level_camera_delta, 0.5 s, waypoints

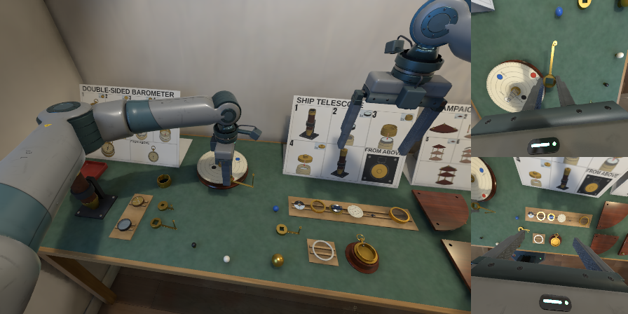R 325 328 401, 0 100 0, 99 0 -17, 128. L -27 540 493, 0 100 -1, -11 -1 -99, 32. Base. Head 10 42. Camera 633, 0 67 74, 100 0 0

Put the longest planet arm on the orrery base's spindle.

L475460623500580500468 B500500500 E499500
